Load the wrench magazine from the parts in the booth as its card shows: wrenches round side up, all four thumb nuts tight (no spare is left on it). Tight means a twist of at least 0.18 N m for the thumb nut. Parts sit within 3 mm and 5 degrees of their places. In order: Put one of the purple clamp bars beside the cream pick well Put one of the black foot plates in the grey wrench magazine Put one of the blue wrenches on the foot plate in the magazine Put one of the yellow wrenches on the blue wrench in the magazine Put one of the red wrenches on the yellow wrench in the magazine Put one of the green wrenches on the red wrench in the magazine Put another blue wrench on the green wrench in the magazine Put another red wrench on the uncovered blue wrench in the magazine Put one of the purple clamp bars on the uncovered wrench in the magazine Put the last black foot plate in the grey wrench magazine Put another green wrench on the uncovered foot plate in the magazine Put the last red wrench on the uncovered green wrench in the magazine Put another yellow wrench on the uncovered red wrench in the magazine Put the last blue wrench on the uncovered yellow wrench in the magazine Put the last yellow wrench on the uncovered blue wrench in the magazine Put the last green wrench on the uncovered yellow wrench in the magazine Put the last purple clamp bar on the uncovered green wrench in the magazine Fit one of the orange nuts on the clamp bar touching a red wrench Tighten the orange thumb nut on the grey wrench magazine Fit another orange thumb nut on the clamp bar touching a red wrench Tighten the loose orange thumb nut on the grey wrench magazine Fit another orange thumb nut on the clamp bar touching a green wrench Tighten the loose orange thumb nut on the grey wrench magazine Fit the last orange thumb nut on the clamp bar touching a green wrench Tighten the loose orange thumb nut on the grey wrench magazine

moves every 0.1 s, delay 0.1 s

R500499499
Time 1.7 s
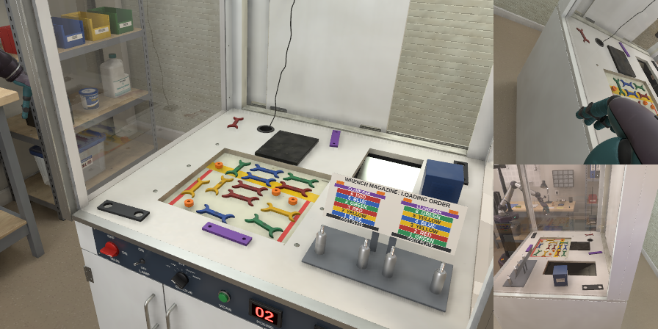C529 R351628553500600500589500545096t515488623i521606624m504606625r487607622l472604602e274546473

B502502501
R499499499 B506507502
B511514504
B517521505
B522528507
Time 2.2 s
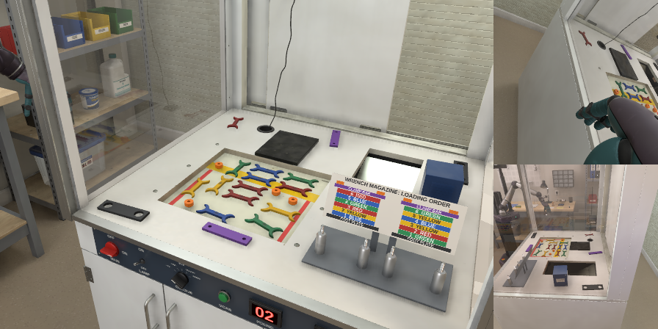C529 R350628560500600500589500546096t515488623i521606624m504606625r487607622l472604602e275546480

B527534509
B531539511
B535543512
B538547513
B540551513
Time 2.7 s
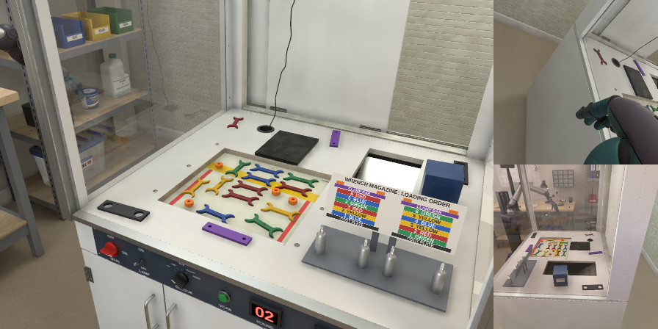C529 R350628592500600500587500550096t515488623i521606624m504606625r487607622l472604602e277546508

B542553514
B543554515
B543554515
B543554514
B542552514
